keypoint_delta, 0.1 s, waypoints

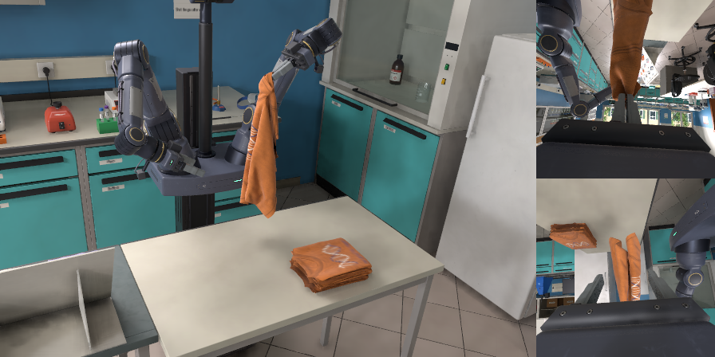R -189 596 1307, 77 50 40, -46 0 89, 80. L 41 322 1427, -73 57 -37, 46 0 -89, 3. Base. Camera 898, 3 43 90, 100 -6 0

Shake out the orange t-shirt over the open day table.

R500500500499500500499500500 L500500500498500504502500496 B500500500
